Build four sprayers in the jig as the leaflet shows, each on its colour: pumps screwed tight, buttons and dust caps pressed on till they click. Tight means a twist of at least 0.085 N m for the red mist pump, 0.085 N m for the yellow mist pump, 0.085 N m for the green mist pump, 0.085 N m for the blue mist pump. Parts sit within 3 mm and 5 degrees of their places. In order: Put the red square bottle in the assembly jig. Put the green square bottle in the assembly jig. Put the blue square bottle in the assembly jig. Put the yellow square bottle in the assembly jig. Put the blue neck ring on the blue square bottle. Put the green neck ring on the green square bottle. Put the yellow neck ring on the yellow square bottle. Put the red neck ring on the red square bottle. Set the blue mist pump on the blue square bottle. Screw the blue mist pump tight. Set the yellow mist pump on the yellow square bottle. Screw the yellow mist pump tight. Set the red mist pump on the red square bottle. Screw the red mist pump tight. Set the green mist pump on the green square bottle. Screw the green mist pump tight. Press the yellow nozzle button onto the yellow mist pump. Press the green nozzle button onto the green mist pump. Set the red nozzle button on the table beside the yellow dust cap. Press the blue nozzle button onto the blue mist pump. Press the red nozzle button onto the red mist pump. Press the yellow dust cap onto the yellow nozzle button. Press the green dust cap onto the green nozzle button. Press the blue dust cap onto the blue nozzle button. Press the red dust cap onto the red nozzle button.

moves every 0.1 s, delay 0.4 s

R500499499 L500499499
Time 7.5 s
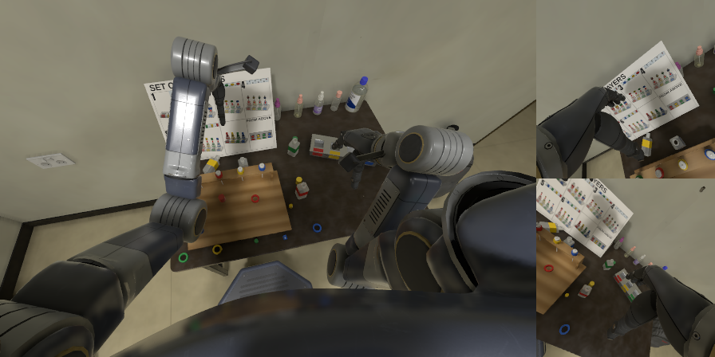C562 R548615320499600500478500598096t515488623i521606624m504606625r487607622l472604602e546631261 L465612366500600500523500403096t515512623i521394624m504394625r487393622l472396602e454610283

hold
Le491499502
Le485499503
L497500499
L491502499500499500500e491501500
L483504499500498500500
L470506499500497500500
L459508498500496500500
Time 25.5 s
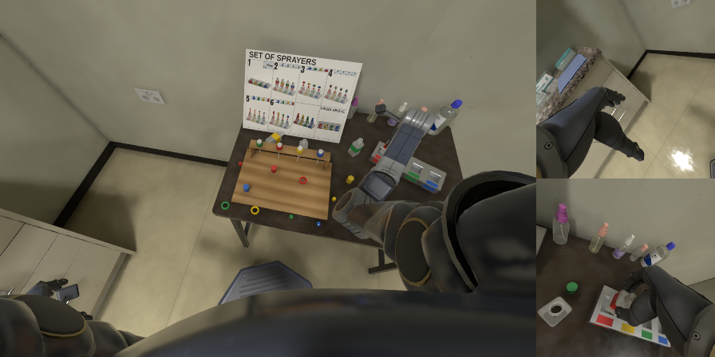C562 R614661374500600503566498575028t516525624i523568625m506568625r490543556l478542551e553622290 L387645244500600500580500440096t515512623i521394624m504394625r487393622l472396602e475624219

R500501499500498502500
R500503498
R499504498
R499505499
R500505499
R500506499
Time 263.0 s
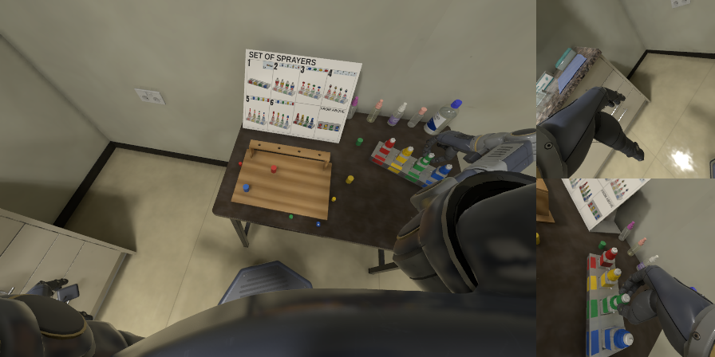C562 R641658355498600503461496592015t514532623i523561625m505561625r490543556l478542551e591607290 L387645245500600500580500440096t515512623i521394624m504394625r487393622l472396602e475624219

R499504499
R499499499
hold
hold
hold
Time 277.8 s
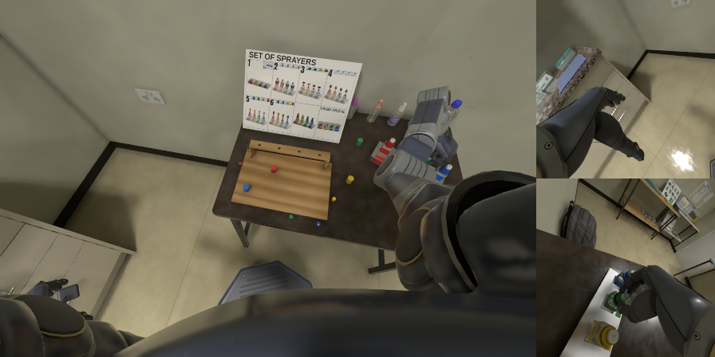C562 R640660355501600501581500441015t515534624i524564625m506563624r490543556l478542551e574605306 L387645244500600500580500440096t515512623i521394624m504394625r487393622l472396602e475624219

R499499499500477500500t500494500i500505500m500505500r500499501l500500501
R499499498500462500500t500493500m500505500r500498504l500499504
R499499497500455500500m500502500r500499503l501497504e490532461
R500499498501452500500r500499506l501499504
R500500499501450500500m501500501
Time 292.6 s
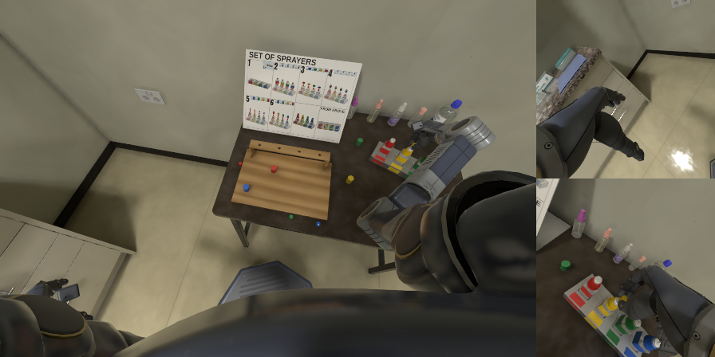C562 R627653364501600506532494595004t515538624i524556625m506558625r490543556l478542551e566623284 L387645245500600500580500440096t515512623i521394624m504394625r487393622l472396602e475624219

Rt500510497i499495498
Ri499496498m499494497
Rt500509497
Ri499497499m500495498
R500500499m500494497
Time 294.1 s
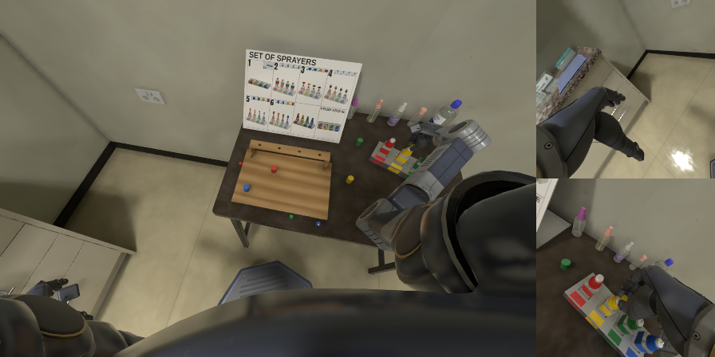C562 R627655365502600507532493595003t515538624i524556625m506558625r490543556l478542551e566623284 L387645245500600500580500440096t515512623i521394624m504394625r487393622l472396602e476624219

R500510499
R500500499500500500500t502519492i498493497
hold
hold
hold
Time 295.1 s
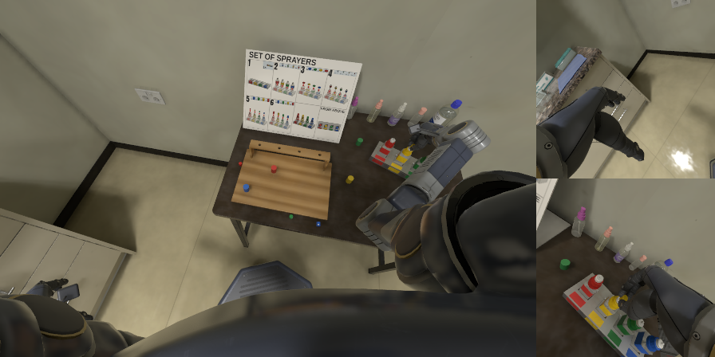C562 R627655365502600507532493595003t515539623i523556625m505558624r490543556l478542551e566623284 L387645245500600500580500440096t515512623i521394624m504394625r487393622l472396602e476624219

Rt500498500i500503500m500503500
Rt500497500i500504500m500504500
Rt500494500i500506500m500506500r500500501l500500501
Rt500491500i500508500m501507500r500500503l501498503
Ri500505501m501504501r500499504l501497504
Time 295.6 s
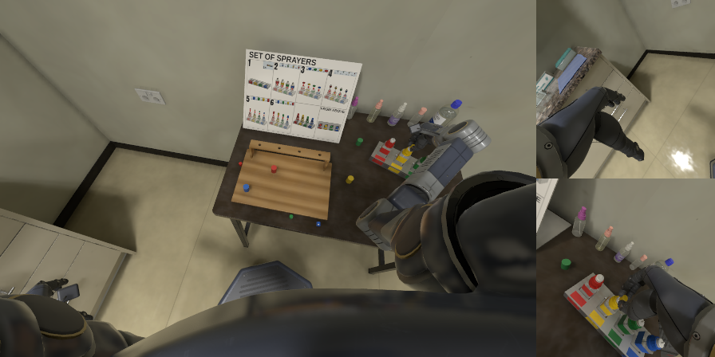C562 R627655364501600506532494595006t515537624i523558625m505559624r490543556l478542551e566623284 L387645245500600500580500440096t515512623i521394624m504394625r487393622l472396602e475624219

Rr500498507l501498505
Ri500501501r500499504
Rt500500501r500501504l500500502
Rr500500502l500500502
R499497499r500500502
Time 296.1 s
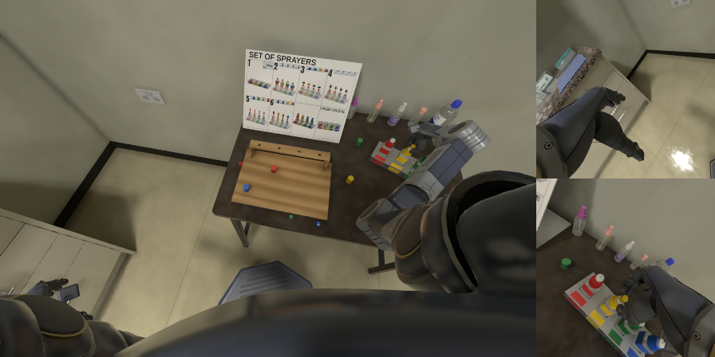C562 R627656364501600506532494595023t515528624i523566625m506566625r490541560l479539555e566623284 L387645245500600500580500440096t515512623i521394624m504394625r487393622l472396602e475624219

R499491499l500500502
R497485498r500499501
R491481495500498500500r500499501
R484481491500494500500
R475488486499489499500r500500501
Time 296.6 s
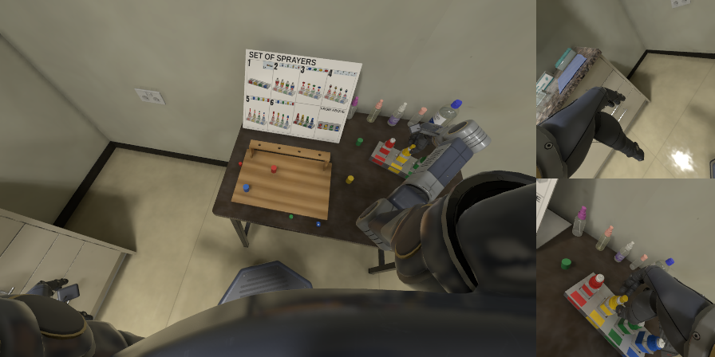C562 R627654364501600506532494595023t515528625i523566626m506566625r490541565l478539558e566623284 L387645245500600500580500440096t515512623i521394624m504394625r487393622l472396602e475624219

R469496483499485499500
R466501482499482500500
R465504482499481500500
R466505482499482500500
R466505482499482500500
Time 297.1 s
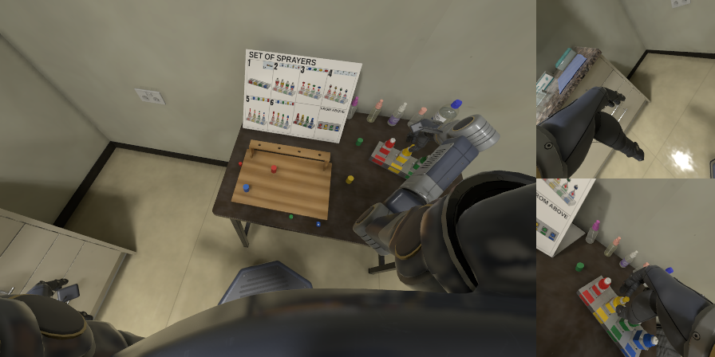C562 R617647359501600506517494598023t515528625i523566626m506566625r490540566l478539559e563626280 L387645245500600500580500440096t515512623i521394624m504394625r487393622l472396602e475624219

R465506482499482500500
R465507481499482500500
R465508481499482500500
R466509481499482500500
R466508482499482500500
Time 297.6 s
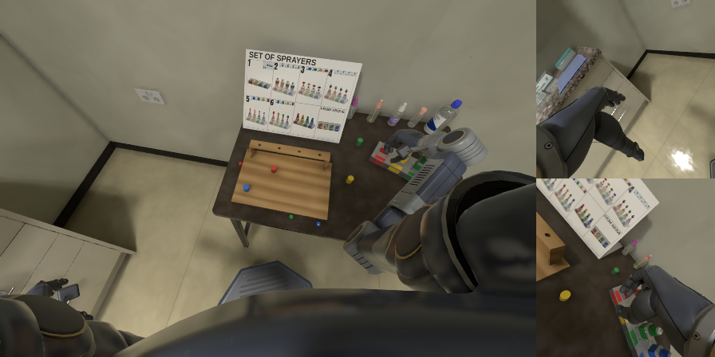C562 R597650349501600504482496598023t515528625i523566626m506566625r490540566l478539559e557629270 L387645245500600500580500440096t515512623i521394624m504394625r487393622l472396602e475624219

R465507482499482500500
R465508482499482500500
R465508482499482500500
R466507482499482501500
R466507482499482500500
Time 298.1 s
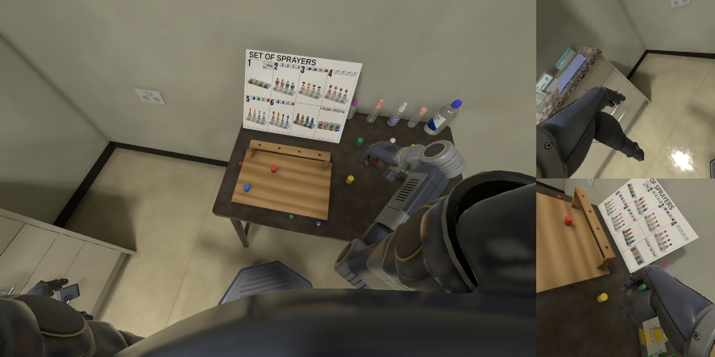C562 R578655339501600503449498586023t515528625i523566626m506566625r490540566l478539559e551631260 L387645245500600500580500440096t515512623i521394624m504394625r487393622l472396602e476624219

R466507481499482500500
R467507481499482500500
R467508482499482501500
R467508482500482501500
R467508481500482500500
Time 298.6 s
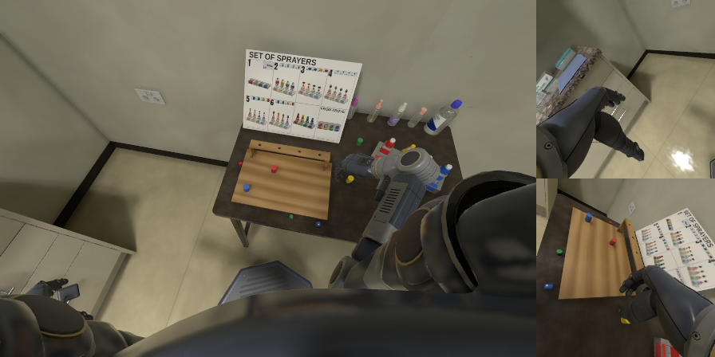C562 R559659329501600501423500563023t515528625i523566626m506566625r490540566l478539559e546631251 L387645245500600500580500440096t515512623i521394624m504394625r487393622l472396602e476624219

R466508481499482500500
R465508482499482500500
R465509483499482500500
R467511484499482501500
R470514485499484501500
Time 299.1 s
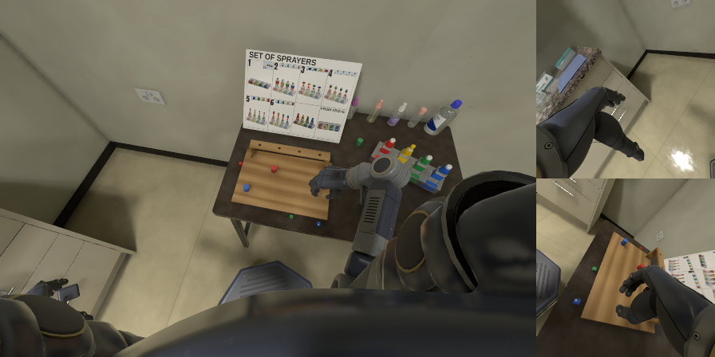C562 R540664319500600500406500533023t515528625i523566626m506566625r490540566l478539559e544630243 L387645245500600500580500440096t515512623i521394624m504394625r487393622l472396602e476624219

R475518487500487501500
R482520489500491501500
R491516493500495500500
R497511498
hold
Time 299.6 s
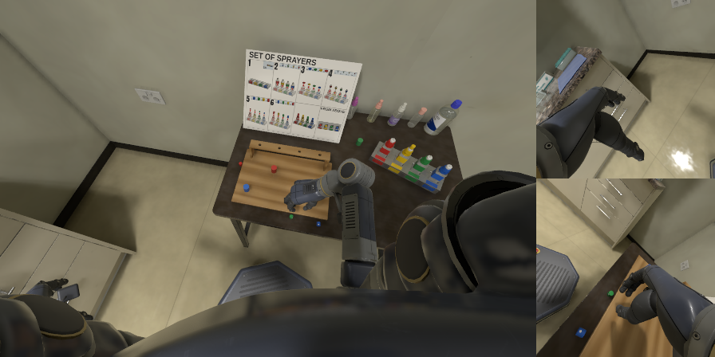C562 R523671310500600499400500502023t515528625i523566626m506566625r490540566l478539559e546629239 L387645245500600500580500440096t515512623i521394624m504394625r487393622l472396602e476624219

R500501500
hold
R501500499
R501501499
R500504499
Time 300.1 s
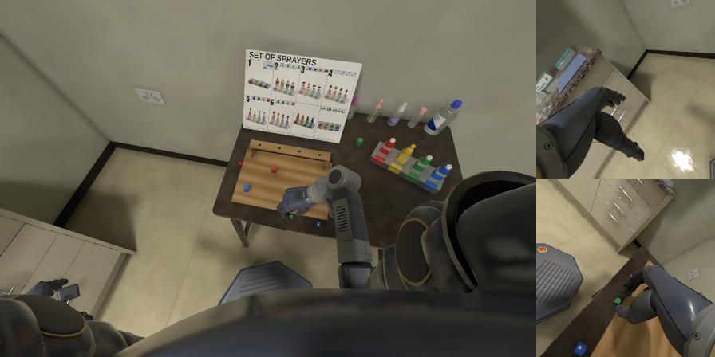C562 R520677309500600499400500497023t515528625i523566626m506566625r490540566l478539559e546629238 L387645245500600500580500440096t515512623i521394624m504394625r487393622l472396602e476624219

R500508498
R500510498
R500510500
R500509500
R500506500t500506500i501494500m500495500
hold
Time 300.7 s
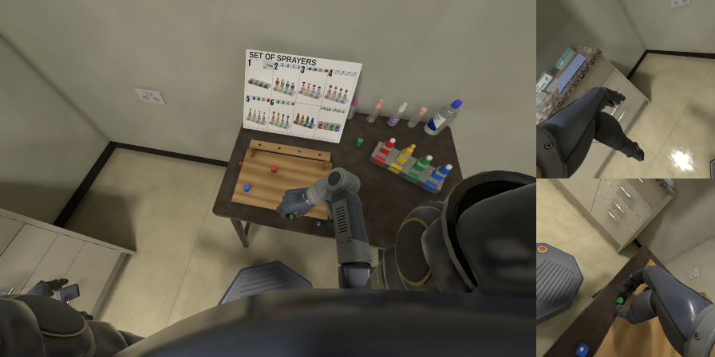C562 R520680308500600499400500497023t515528625i523566626m506566625r490540566l478539559e546629238 L387645245500600500580500440096t515512623i521394624m504394625r487393622l472396602e476624219

Rt500507500i500494500m500495500
R500502499t500507499i500494499m500495500
Rm500495500
R500502499500499501500t501511497i499496499m500497499r500500499
Rt502519494i498493498m500494497r500500497l501500498
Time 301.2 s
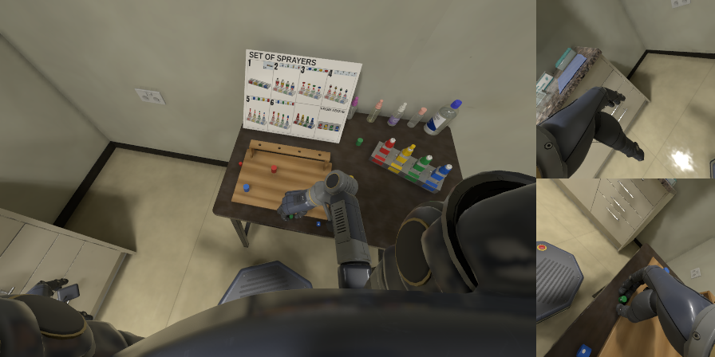C562 R520682309500600499400500497015t515531625i524561626m506562625r490540566l478539559e546629238 L387645245500600500580500440096t515512623i521394624m504394625r487393622l472396602e476624219

Rt503526490i498489496m500491495
Rt503522491i498488495m499490495r500500497l501501497
R500499499t502520492m499489495r500500497
R500493499t502518493i497489496m499490495r500500497l501500498
R504485501500502500500i498491496r500500497l500500498
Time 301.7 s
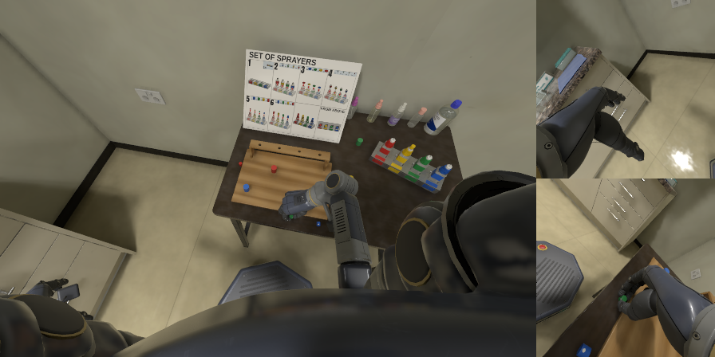C562 R520683309500600499400500496004t515538624i523556625m506558625r490540564l479539558e546629238 L387645245500600500580500440096t515512623i521394624m504394625r487393622l472396602e476624219

R515478506500507500500t501516494i498493498r500500497l500500498
R528475510500512500500t501514495i499495498m500491496l500500498
R537478513501515500500t501513495r500501497l500501498
R542482514501517500500t500511496i499495498m501494497l500501498
R544486515500518500500t500510496i499496498
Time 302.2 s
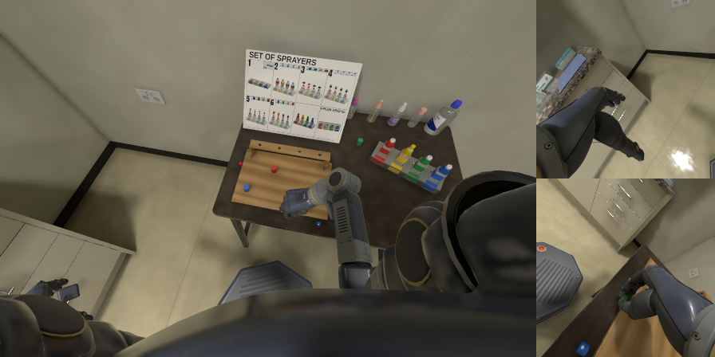C562 R523677310500600499400500501001t515540623i523553624m505557625r490540560l479540554e546629238 L387645245500600500580500440096t515512623i521394624m504394625r487393622l472396602e476624219

R544488516500519500500t500509497m501495498r499501499l500501499
R543488516500519500500i499497499l500501499
R544488517501519499500t501510496i499496498m500491496r499501499
R545488517501518499500t501511496r500501499
R545488516500518500500m499493496
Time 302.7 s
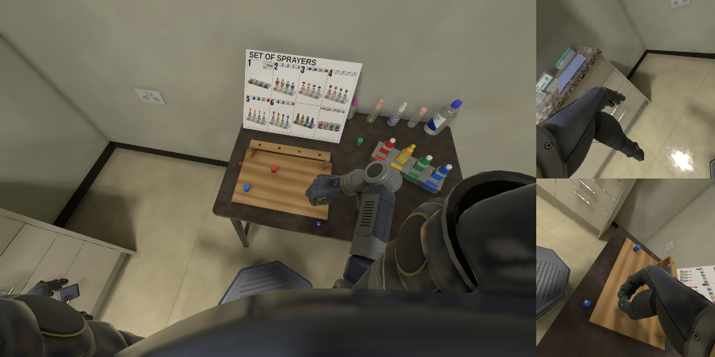C562 R546667318499600500406499534003t514539624i524554624m506559625r490541557l478541552e544630244 L387645245500600500580500440096t515512623i521394624m504394625r487393622l472396602e476624219

R544489516501519500500t501512496i498495499m499491496
R543490516501519500500t502515495i498494498m499489495r500501500
R543490515501518500500t502517494i498492498m500489495
R543490515501518500500t502515494i498493497m500491496
R544489516501519500500t501513495i498494497m500492496e518497519
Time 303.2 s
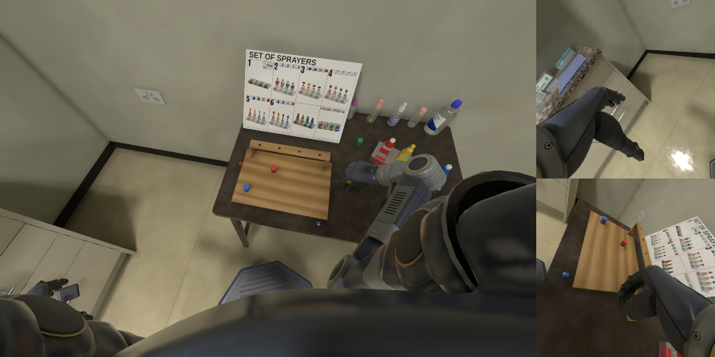C562 R570661328499600502424498565002t514539623i524554624m506558625r490542556l478542551e548631256 L387645245500600500580500440096t515512623i521394624m504394625r487393622l472396602e476624219

R544489516501519500500t501510496i498496498m500493497
R544490516501518500500t501508497i499497499m500494497
R543490516501518500500t501509497i499496499
R543489515501519500500t501511496i499495498m500491496
R543488515501519500500i498494498
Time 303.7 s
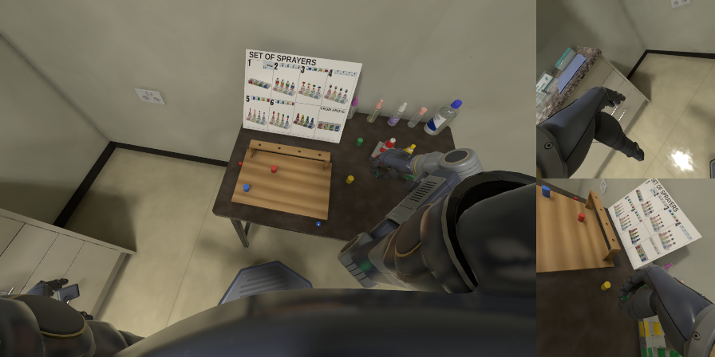C562 R595655337499600503452496588002t515539624i524554624m506558625r490543556l478542551e556630268 L387645245500600500580500440096t515512623i521394624m504394625r487393622l472396602e475624219

R543487515501518500500
R542488515501518500500
R543490515501519500500i499495498m500493497
R542495513501517500500
R534504511501513500500t501510497m500494497
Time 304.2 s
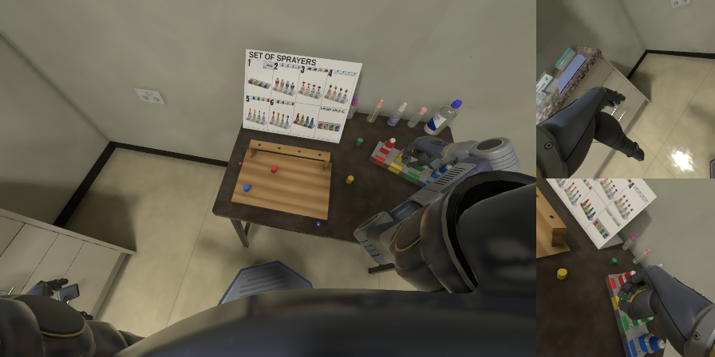C562 R619649347499600505486495599002t515539624i524554625m505558625r490543556l478542551e567625280 L387645245500600500580500440096t515512623i521394624m504394625r487393622l472396602e475624219

R524511508500509499500i499496498m500492496
R512513503500504499500
R503511500
hold
hold
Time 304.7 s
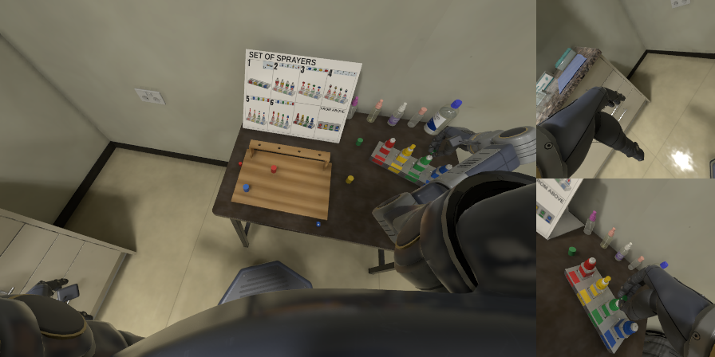C562 R639649354499600506513494599002t514538624i524554624m505558625r490543556l478542551e575618287 L387645245500600500580500440096t515512623i521394624m504394625r487393622l472396602e475624219

hold
hold
R499500499
hold
R499501499
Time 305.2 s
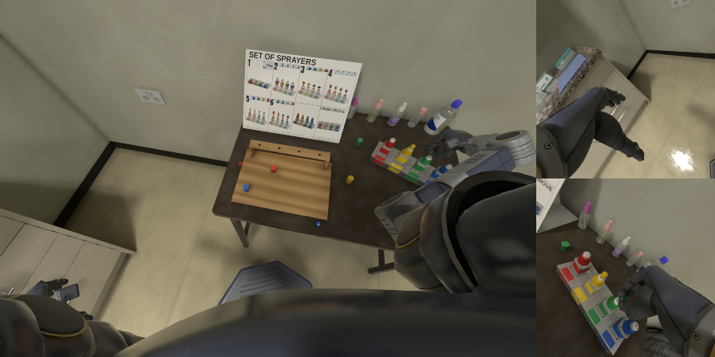C562 R641652354500600506514494599002t515538624i524554624m505558625r490543556l478542551e575618287 L387645245500600500580500440096t515512623i521394624m504394625r487393622l472396602e475624219

R499503499
R499504499
R500504499
R500503499
hold
hold
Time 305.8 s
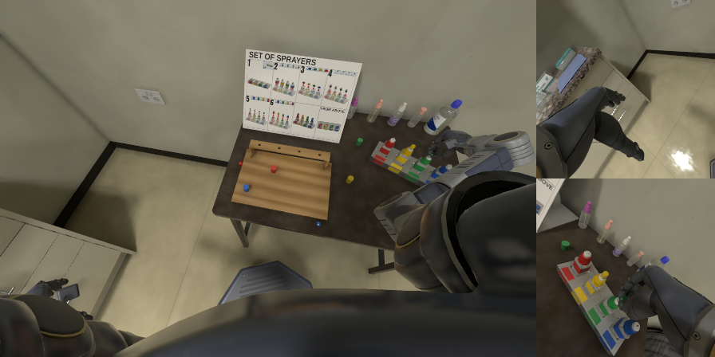C562 R640654355500600506514494599002t515538624i524554624m505558625r490543556l478542551e575619287 L387645245500600500580500440096t515512623i521394624m504394625r487393622l472396602e475624219

hold
R500502499
hold
R500503499
R500505499t501511496i498495498
R499506498
R499507498t501512496
R500507499t501513495m500491496
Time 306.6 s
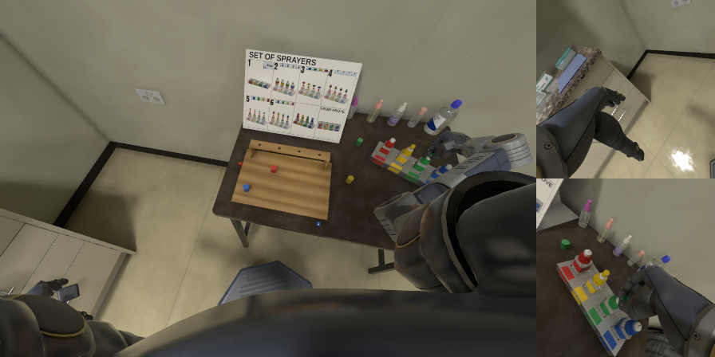C562 R641655355500600506514494599002t515538624i524554624m505558624r490543556l478542551e576619287 L387645245500600500580500440096t515512623i521394624m504394625r487393622l472396602e476624219

R500508499t501515495i498494498
R500509499
R500510499t501515494i498493497
R501501500500500500500
R500500499i499494498m500493497
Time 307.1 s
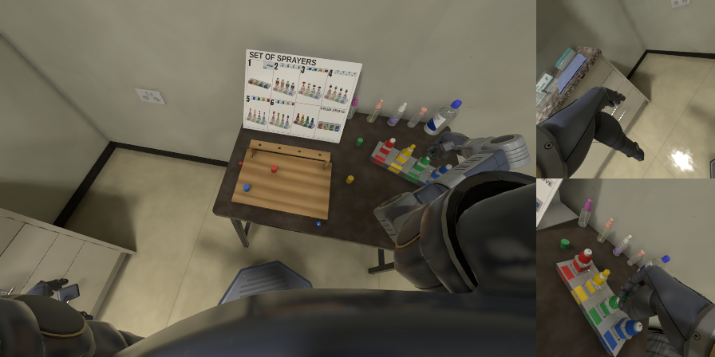C562 R641655355500600507514493599002t515538624i523554624m505557624r490543556l478542551e576619287 L387645245500600500580500440096t515512623i521394624m504394625r487393622l472396602e476624219

hold
Rt501514495m500491496
Rm500489495
hold
hold
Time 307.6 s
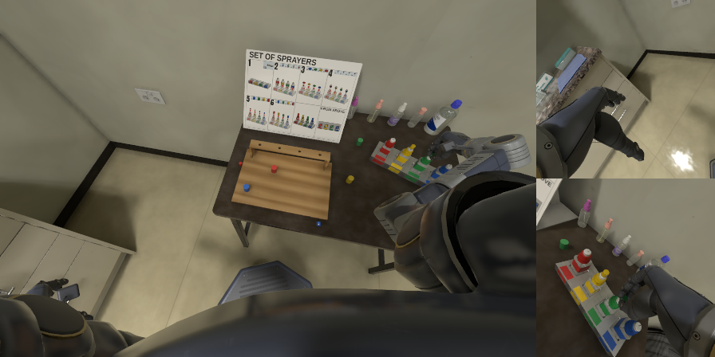C562 R641655355500600507514493599002t514539623i524553624m505558624r490543556l478542551e575619287 L387645245500600500580500440096t515512623i521394624m504394625r487393622l472396602e475624219

R500500499
Rm501491496
hold
hold
Rt501512496i498495498m500493497
Rt500506498i499498499m500497499
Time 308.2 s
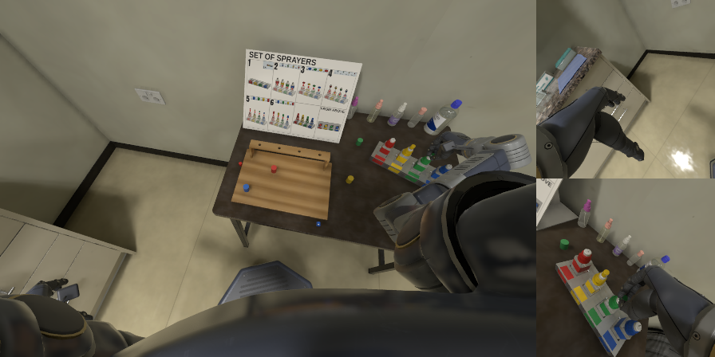C562 R641655355500600507514493599002t514539623i524553624m506558625r490543556l478542551e575619287 L387645245500600500580500440096t515512623i521394624m504394625r487393622l472396602e475624219

R499502499499500500500t500499500i500501500m499500500
Rt500498500i500502500m500502500
Rt500497500i500503500m500503500
Rt500496500i500504500m500504500
Rt500492500i501510500m500508500r500499502l500499501
Rt501493500i500510500m500506500r500500504l501498505
